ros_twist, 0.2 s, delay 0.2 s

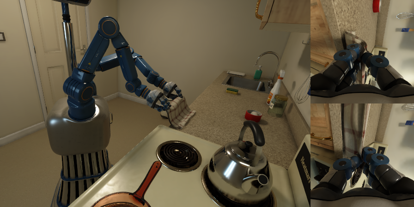R 471 -280 86, 74 -54 -40, 32 -24 91, 0, tips 0 -8 116, 17 7 119, -17 8 120. L 614 -138 86, 67 -62 -40, 30 -27 92, 0, tips 0 6 116, 17 -9 120, -18 -9 120. Camera 157 -1069 471, 28 87 -40, 96 -27 8

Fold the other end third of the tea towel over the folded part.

right_twist: {linear: {x: -0.032, y: 0.026, z: 0.086}, angular: {x: 0.14, y: 0.20, z: -0.08}}
right_gripper: {position: 0.000}
right_thumb: {thumb_x: 0.000, thumb_y: 0.000, thumb_z: 0.000}
right_index: {index_x: 0.000, index_y: 0.000, index_z: 0.000}
right_middle: {middle_x: 0.000, middle_y: 0.000, middle_z: 0.000}
left_twist: {linear: {x: -0.031, y: 0.031, z: 0.081}, angular: {x: 0.13, y: 0.11, z: -0.08}}
left_gripper: {position: 0.000}
left_thumb: {thumb_x: 0.000, thumb_y: 0.000, thumb_z: 0.000}
left_index: {index_x: 0.000, index_y: 0.000, index_z: 0.000}
left_middle: {middle_x: 0.000, middle_y: 0.000, middle_z: 0.000}
